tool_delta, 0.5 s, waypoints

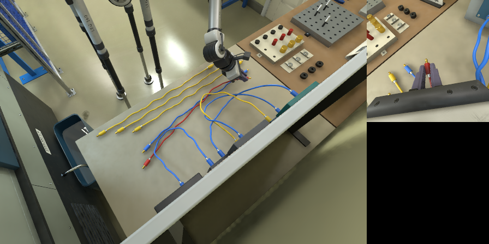R 268 704 555, 71 71 3, 5 0 -100, 14. Base. Camera 769, -1 90 43, 100 1 0

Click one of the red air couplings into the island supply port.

R471470394486500515486 B500500500
